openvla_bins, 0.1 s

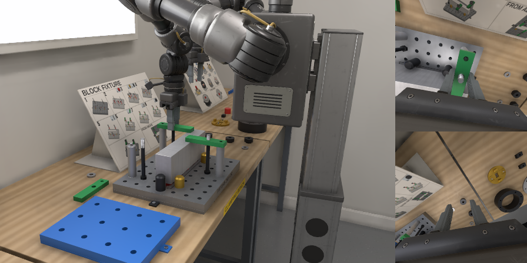R -9 -224 1533, -3 95 32, 70 -21 68, 41. L -83 -21 1230, -3 95 32, 39 -28 88, 30. Base. Camera 514, 3 -95 -32

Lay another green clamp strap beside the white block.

128 128 128 128 128 128 94 128 128 128 128 128 129 101 128 128 128
